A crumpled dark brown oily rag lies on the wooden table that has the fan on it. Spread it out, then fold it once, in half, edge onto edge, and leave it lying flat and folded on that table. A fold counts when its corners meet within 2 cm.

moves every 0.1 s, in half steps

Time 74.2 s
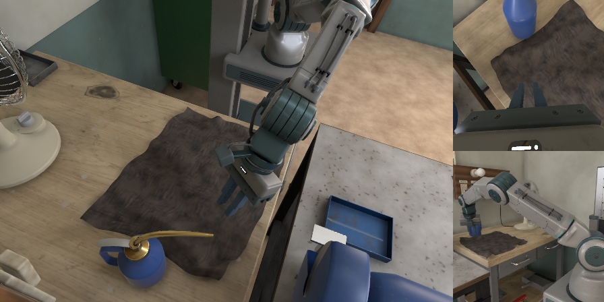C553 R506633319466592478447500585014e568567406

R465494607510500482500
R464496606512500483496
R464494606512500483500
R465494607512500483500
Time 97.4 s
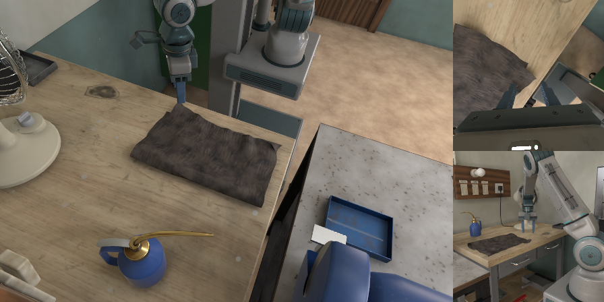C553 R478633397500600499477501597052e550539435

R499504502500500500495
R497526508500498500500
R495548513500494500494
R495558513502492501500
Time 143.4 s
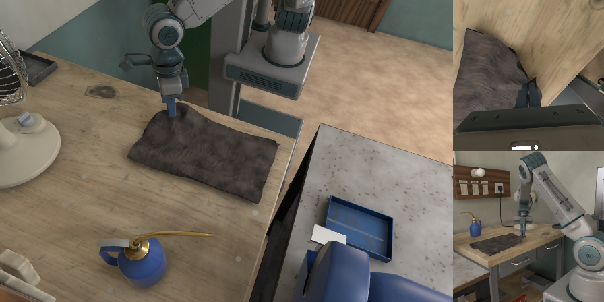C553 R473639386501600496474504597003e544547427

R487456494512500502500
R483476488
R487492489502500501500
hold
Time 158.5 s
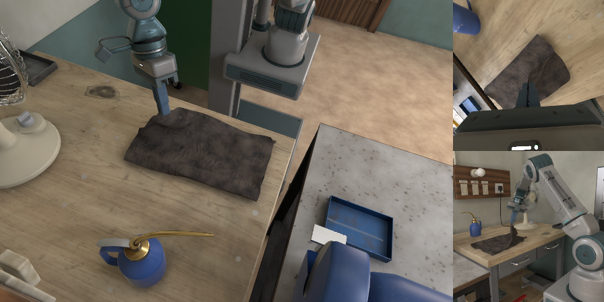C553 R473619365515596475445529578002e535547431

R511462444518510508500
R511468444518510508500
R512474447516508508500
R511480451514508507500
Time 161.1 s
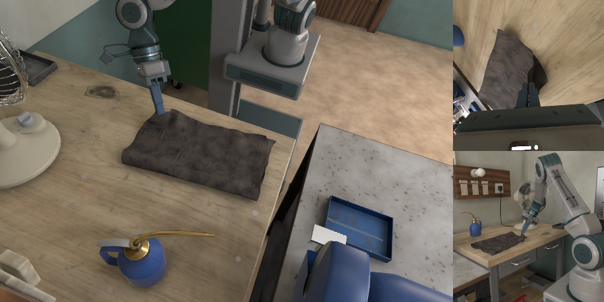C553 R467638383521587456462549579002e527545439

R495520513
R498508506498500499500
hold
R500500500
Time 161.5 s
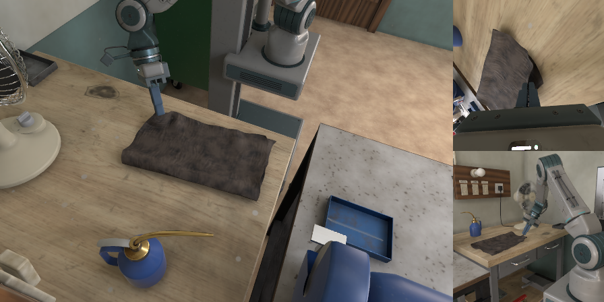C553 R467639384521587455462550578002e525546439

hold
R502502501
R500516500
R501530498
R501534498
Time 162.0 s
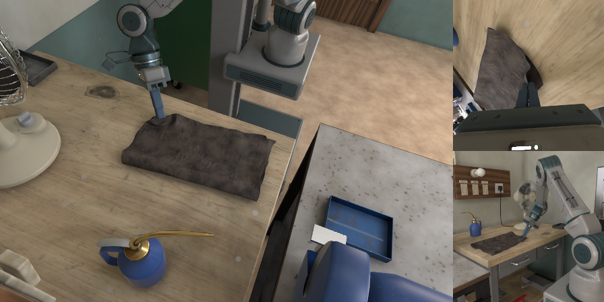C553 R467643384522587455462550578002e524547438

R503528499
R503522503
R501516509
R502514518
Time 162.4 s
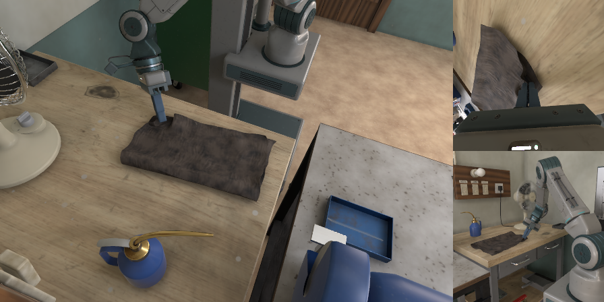C553 R467646385522586453462551577002e523547438

R504514525
R505514529
R503514528
R502514520
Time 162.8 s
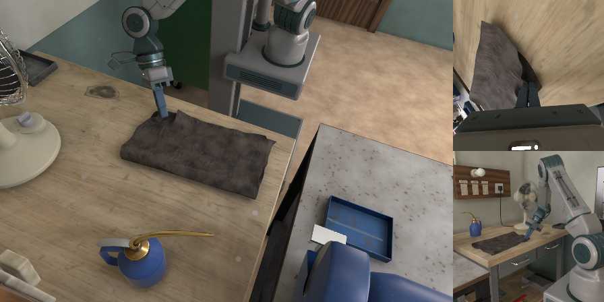C553 R468646389521586453462552577002e523546440

hold
hold
hold
R499510515
R497508522
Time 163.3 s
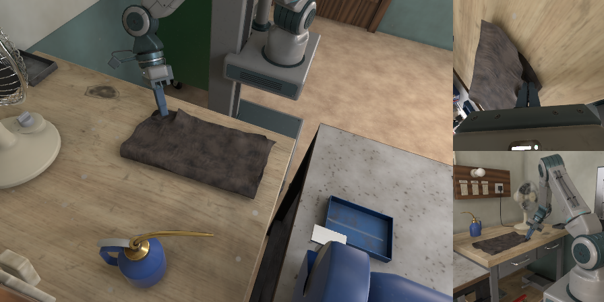C553 R468646391522586453462551577002e523546441

R495508528
R495508528
R494508530
R493508527
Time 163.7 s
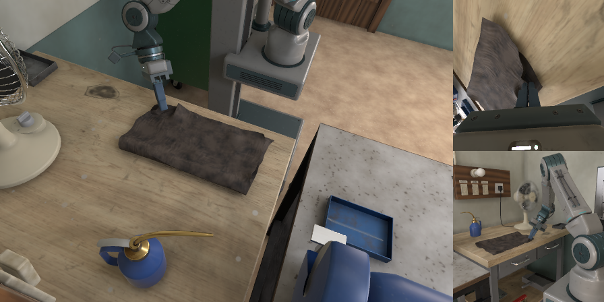C553 R466646396522586454462551577002e523545443

R495508520
hold
hold
hold
R497496508497502497500
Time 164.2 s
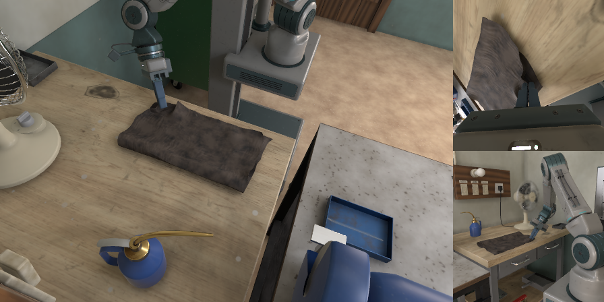C553 R466646397522586453462551577002e522545443

R494488513489506494500
R490488518480510491500
R490494518476510490500
R492498512484508492500
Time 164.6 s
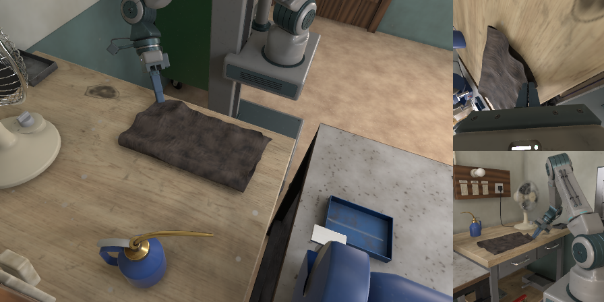C553 R464644401524577441471563572002e519544448

hold
hold
R500500500
R500500500500500500514
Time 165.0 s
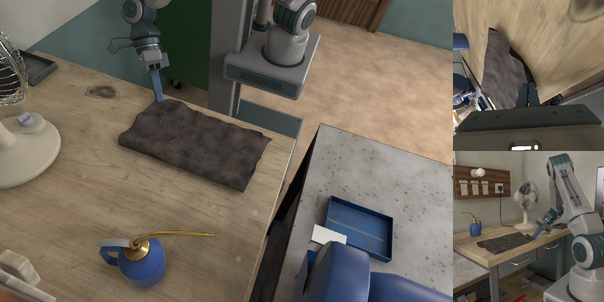C553 R464644401523577440472564571004e518544448

hold
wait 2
R499498502
R496490511
R492480523500500500503
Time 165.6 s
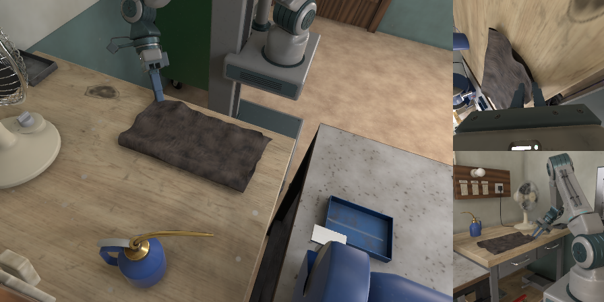C553 R464643401523577440472564571016e518544449

R490472528
R489470526
R490462524
R491458520
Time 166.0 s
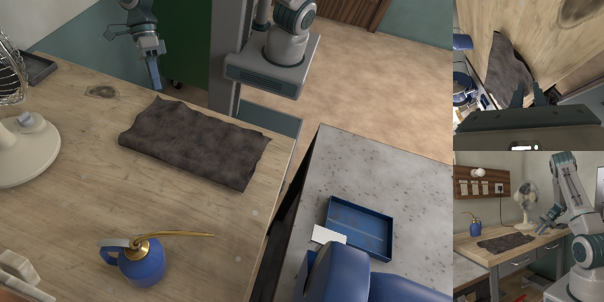C553 R462637407523577440472564571019e519542452

R496470511
hold
R500500500
hold
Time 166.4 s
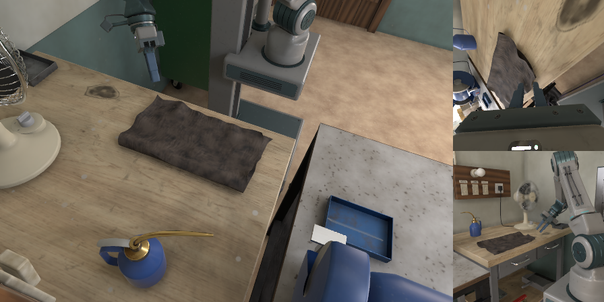C553 R461633408523577440472564571019e520540454

R500500500502500501495
R501506496513500505500
R503510492526500511496
R501514490531500513500
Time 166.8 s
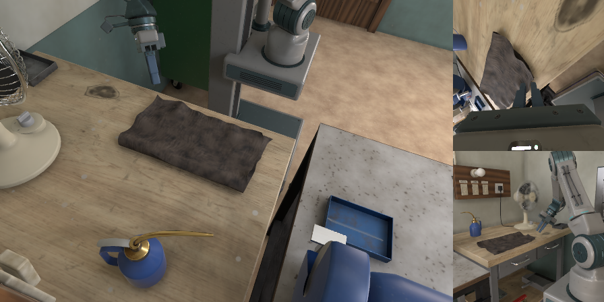C553 R461634407520584450469554578010e523540452

R501514492533500514500
R501514492533500514500
R503512491533500514490
R501514492533500514500
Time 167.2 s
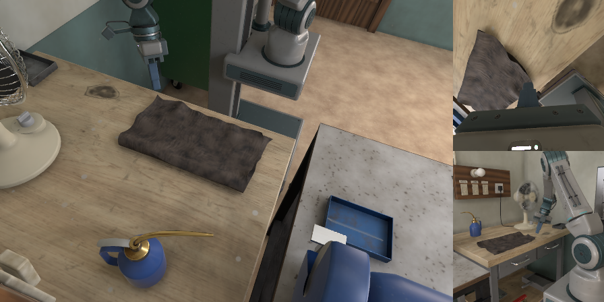C553 R461637406511595471465531588000e529540445

R501516492533500514500
R501520492531500513500
R503524492530500512500
R502528494526500511500
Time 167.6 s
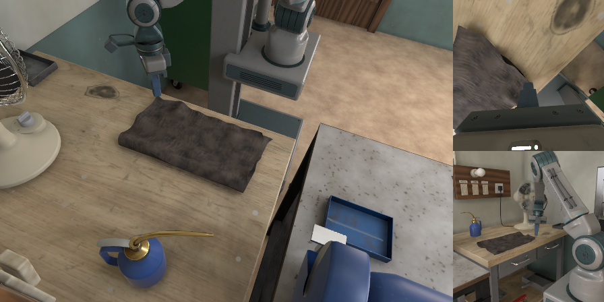C553 R462642404502600493463507593000e534543436

R504530495520500509500
R506528494511500504500
R506524496
R503514497
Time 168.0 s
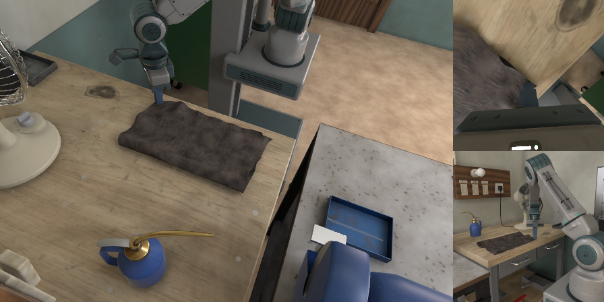C553 R463647403500600500463500593000e536547430

hold
hold
hold
R501472498
R505446498500500500510
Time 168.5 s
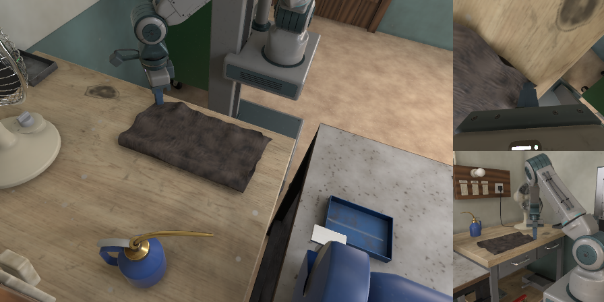C553 R463646403500600500463500593000e536546431

R518440491497510501506
R531454483497520501508
R547468474497530501500
R559480470497536503504
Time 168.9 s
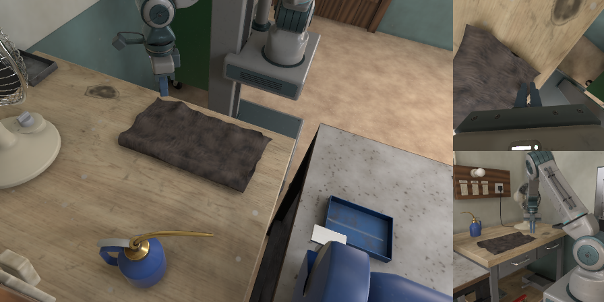C553 R469635400499600499475501597006e543542434

R564486467497540503500
R564486467497540503503
R562488466495540502500
R564488467494540504504
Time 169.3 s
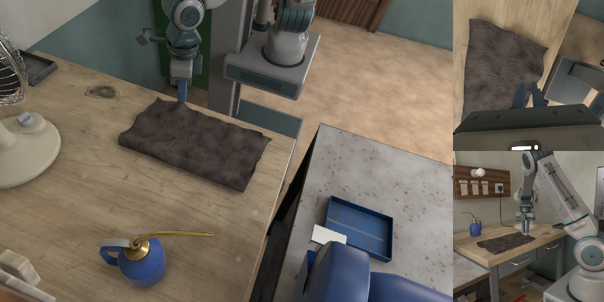C553 R482632393495600496503504600013e554539435

R565488470497540503500
R564490467497540503504
R564494469495540502500
R565496470495540502505
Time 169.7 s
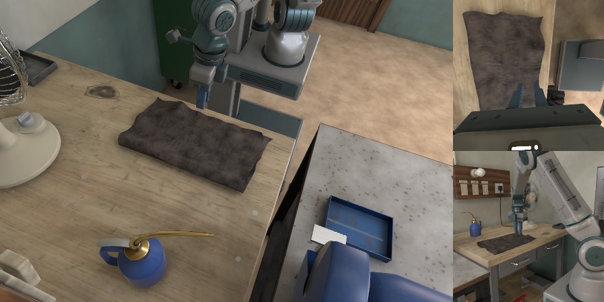C553 R495631386491600495532507595021e565537436

R564500473495540502500
R562502473493540502505
R563506475490540503500
R565508476490540503506
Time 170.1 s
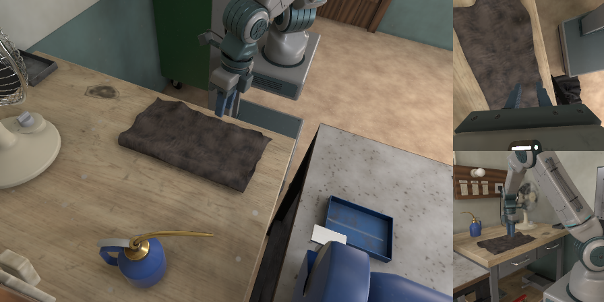C553 R508631381488599493557512581031e576537437

R565512476491540501500
R563512475491540501505
R563512477493540502500
R563512477493538502504
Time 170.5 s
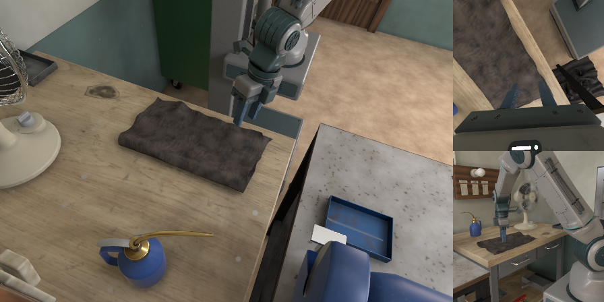C553 R521633376484598491577518561042e587539438

R558512480493536502500
R548510483493530502500
R529506489496518501500
hold
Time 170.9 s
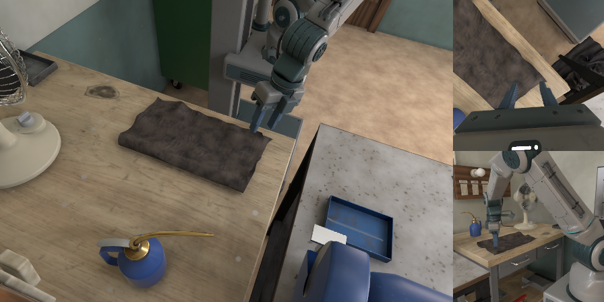C553 R531635372481598491588521543046e597543437

hold
hold
R504512506506500489494
R507526511512500479487
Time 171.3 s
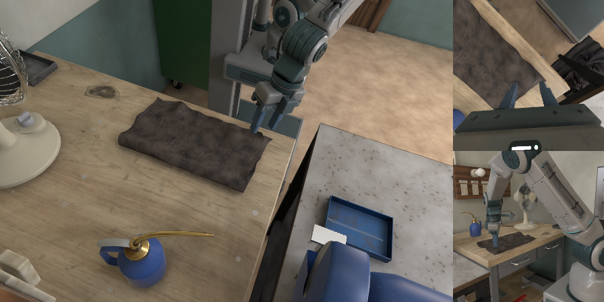C553 R532636373483598492589518543041e596543437

R506534513514500471500
R506532513512500470497
R507530511510500476500
R506530508508500484500
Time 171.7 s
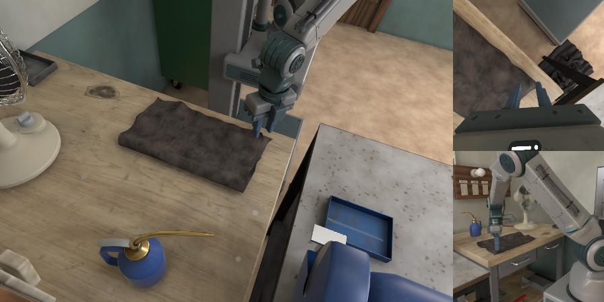C553 R533643375503600501590497543030e587545430

R504528506505500491500
R499524502501500496490
R496514499501500496500
R492506497501498496490
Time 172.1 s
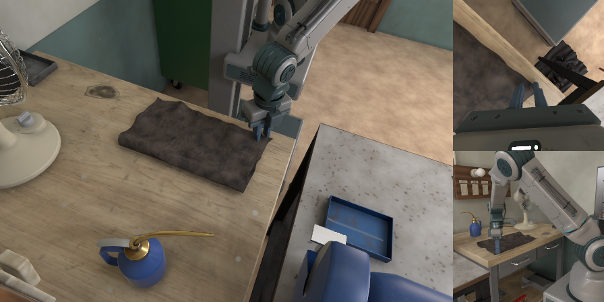C553 R533647375507600503590492543020e585547427

R487506494501500496500
R489506494501500498495
R487508494503500499495
R489506496
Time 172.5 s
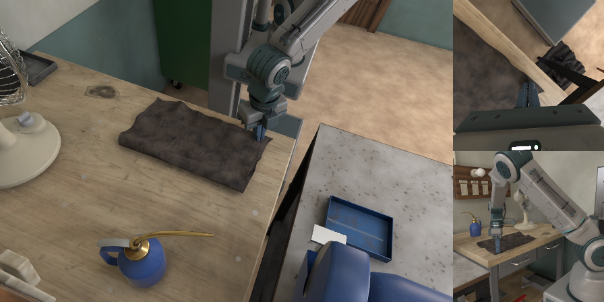C553 R531647374509599504590490543002e583548424

R491506497
hold
hold
R496492492496500507500
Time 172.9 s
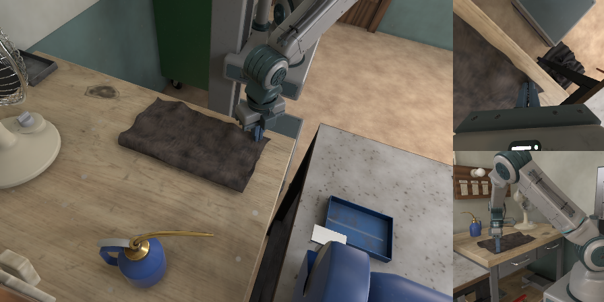C553 R530647374509599505590490543002e582548424

R492476487494500513500
R491464482493500514500
R489462482493500514500
R491464478495498515500
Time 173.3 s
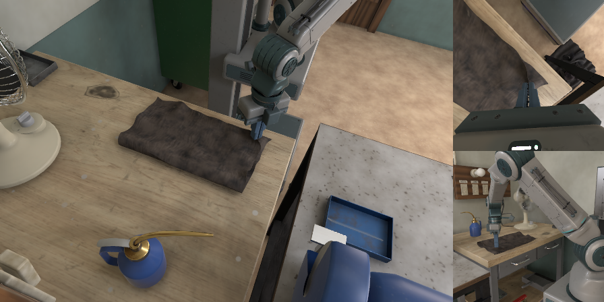C553 R528640370499600500590501544002e586546427

R491466476497496514500
R490470473497496514500
R491474476498496512500
R495484484
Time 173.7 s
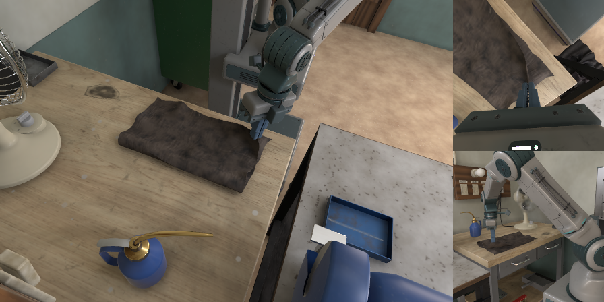C553 R526634365490599498588510546002e589547428

hold
hold
hold
R507500498498500506500
R514500496495502509500
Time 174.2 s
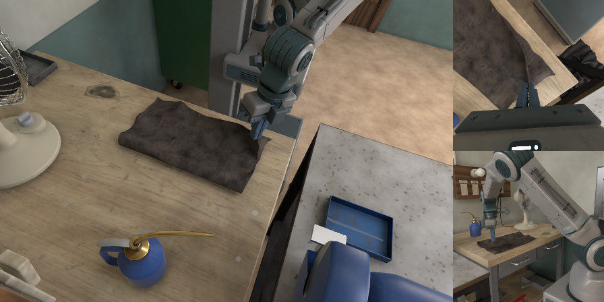C553 R526634365489599497588511546002e589547428

R518500496495502509500
R514500496496502507500
R508502496
R505500498499500502500
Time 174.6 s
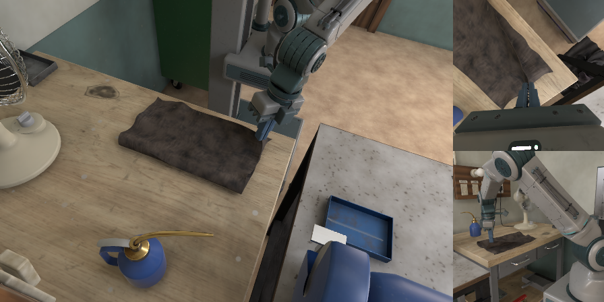C553 R529634364484598495588517545002e594547430

hold
hold
hold
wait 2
R502510507494500513500
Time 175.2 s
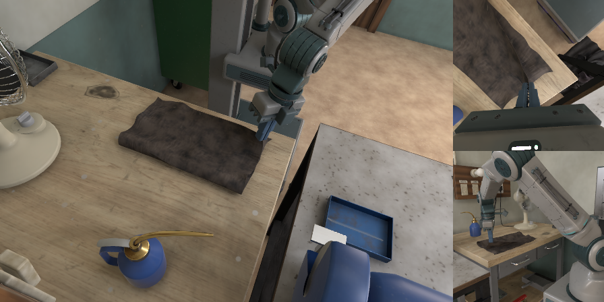C553 R529634364483598494588518545002e594547430

R502518511488502523500
R507520515484502528500
R504520512484502528500
R504520514486500529500
